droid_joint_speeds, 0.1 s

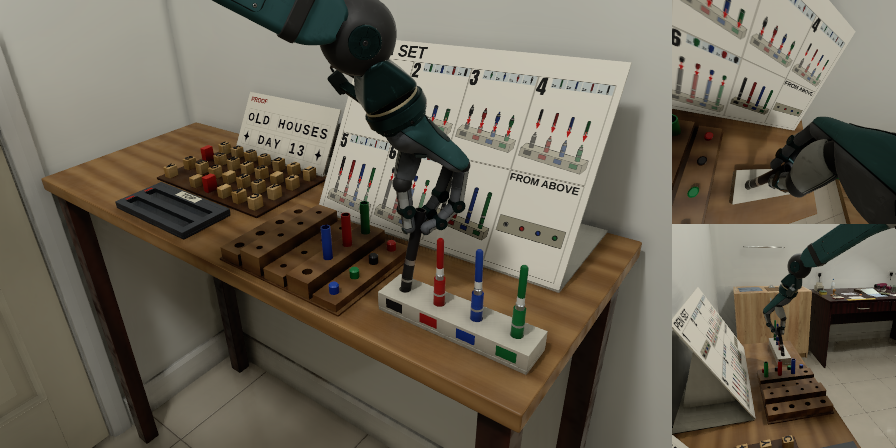R joints 19 44 78 32 -4, 679 -204 922, -20 3 -98, 94 -28 -20, 3, tips 13 32 125, 23 49 123, 5 51 123. Torso joints 605. Camera 322 -692 1257, 39 78 -48, 88 -48 -7

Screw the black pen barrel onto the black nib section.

[0.00, -0.18, 0.35, -0.36, 0.00, 1.00, 0.000, 0.000, 0.000, 0.000, 0.000, 0.000, 0.000, 0.000, 0.000, 0.001]
